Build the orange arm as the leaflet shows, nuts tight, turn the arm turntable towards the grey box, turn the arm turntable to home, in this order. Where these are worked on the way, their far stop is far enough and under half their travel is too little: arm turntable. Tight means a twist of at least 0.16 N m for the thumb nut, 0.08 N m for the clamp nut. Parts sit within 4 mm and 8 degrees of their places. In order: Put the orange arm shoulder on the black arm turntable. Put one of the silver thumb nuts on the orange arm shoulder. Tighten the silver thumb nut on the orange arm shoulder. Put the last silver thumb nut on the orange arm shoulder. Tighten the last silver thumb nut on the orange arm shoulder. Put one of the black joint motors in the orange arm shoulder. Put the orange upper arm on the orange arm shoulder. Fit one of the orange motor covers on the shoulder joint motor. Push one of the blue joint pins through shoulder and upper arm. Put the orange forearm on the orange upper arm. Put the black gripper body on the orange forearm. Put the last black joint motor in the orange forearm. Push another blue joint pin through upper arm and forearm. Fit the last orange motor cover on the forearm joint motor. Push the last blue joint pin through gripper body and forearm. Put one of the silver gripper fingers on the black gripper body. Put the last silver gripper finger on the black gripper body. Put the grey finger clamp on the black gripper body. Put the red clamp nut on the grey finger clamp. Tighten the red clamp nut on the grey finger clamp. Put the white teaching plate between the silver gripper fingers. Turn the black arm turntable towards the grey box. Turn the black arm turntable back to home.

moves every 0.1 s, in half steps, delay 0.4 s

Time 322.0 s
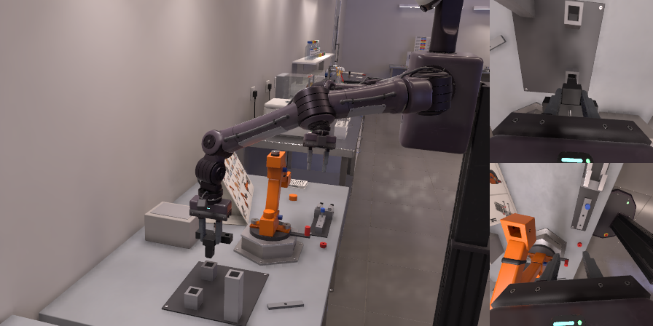C516 R571621643495595469600505500044e632555711 L483649551501600505404500527035e548544530

R493534598506510500500
R495536596508510499500
R495538594508510499500
R493536594508510501504
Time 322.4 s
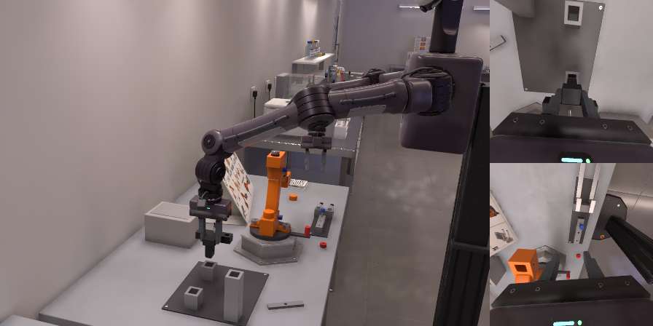C516 R572627661499595470600498492047e637546715 L483649551501600505404500527035e548544530

R495536594508510501500
R495536594508510501500
R493540590508510499500
R490546585508510499500
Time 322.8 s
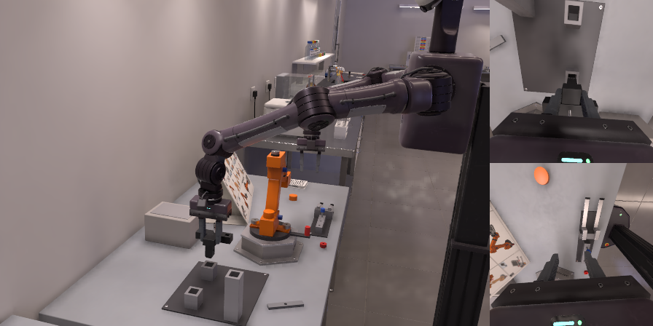C516 R569635683498597475599498484050e641545716 L483649551501600505404500527035e548544530

R485560573506508500500
R480574557504506500505
R479578535
R481574513
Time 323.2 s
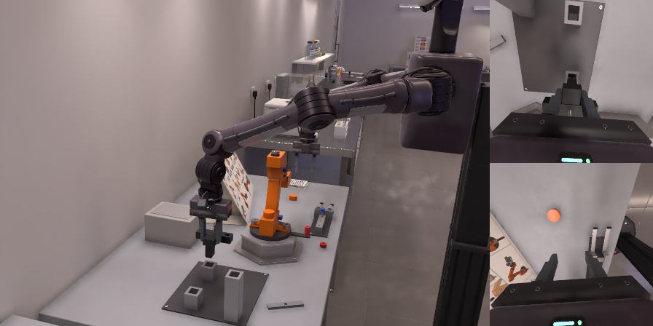C516 R568644704497598480597499476054e639547715 L483649551501600505404500527035e548544530

R484558503
R490540499
R496520498
hold
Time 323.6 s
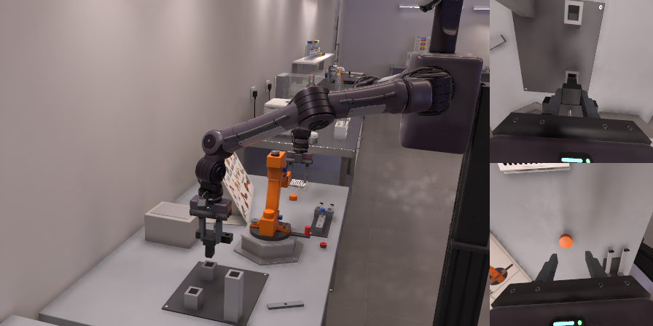C516 R563660717496598483596499472054e628555709 L483649551501600505404500527035e548544530

R504498498
R504498498502500500503
R504498496
hold
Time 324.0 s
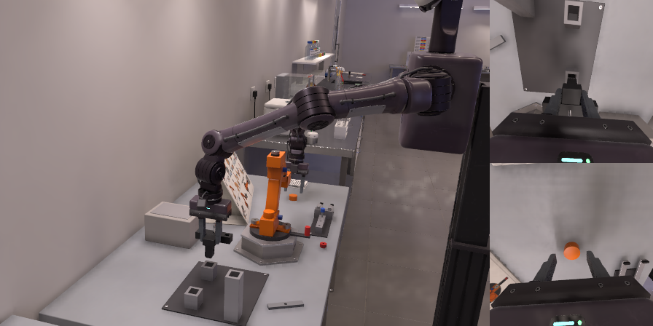C516 R560670718496599483596499472059e620561701 L482649551501600505404500527035e548544530

R504498496500500500494
R506502496
R508508495500500502490
R507516492
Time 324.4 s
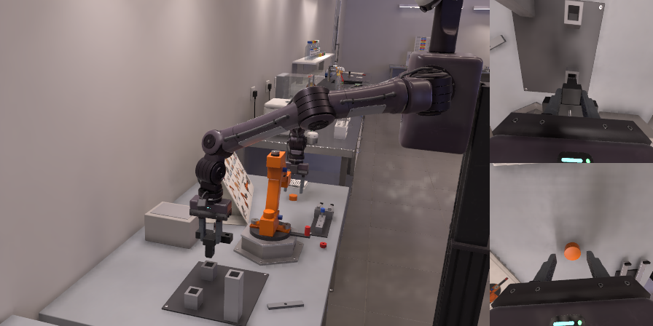C516 R560670718496599484596499472061e620561701 L483649551501600505404500527035e548544530

R506520494500500502489
R504516494
R504512496
R506506496
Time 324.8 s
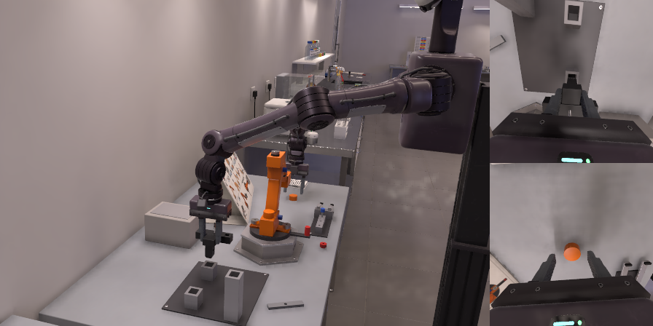C516 R560671718496599484596500472059e620562701 L483649551501600505404500527035e548544530

hold
hold
R504496496500500500460
R504496496500500500460
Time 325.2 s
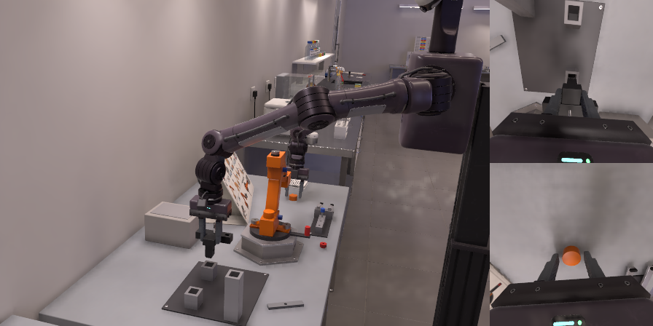C516 R560675717495599484596500472048e619564698 L483649551501600505404500527035e548544530

R504496496500500500460
hold
R504498496500500500461
hold
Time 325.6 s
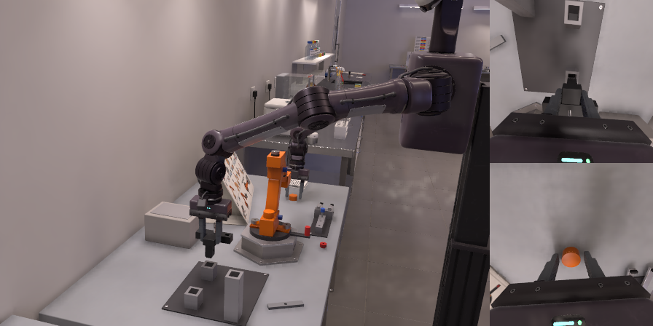C516 R560676717495599484596500472048e619565698 L483649551501600505404500527035e548544530

hold
hold
hold
hold
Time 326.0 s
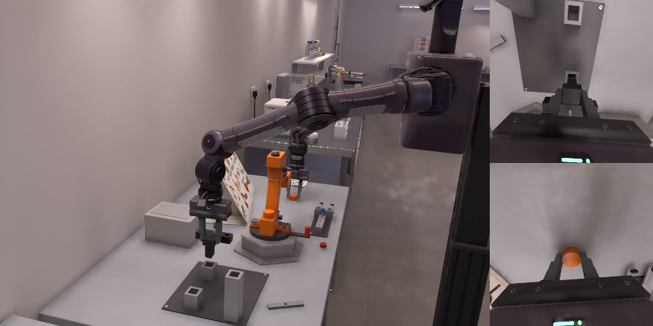C516 R560676717495599484596500472035e618565698 L483649551501600505404500527035e548544530

R506480498
R506460496
R506440494e521460536
R507424490
R505412482
R504408470
